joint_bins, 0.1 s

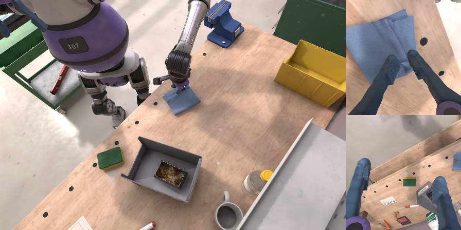R joints 127 5 -83 80 125 -105 82, 375 31 421, 0 0 -100, 0 100 0, 100. L joints 97 76 -110 101 -81 85 -41, 395 445 64, -21 -10 -97, -87 -43 23, 16. Torso joints 281. Camera 896 475 783, -46 -7 -89, 6 99 -11

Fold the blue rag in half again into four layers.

128 128 128 128 128 128 128 255 131 124 122 129 123 119 134 28 128
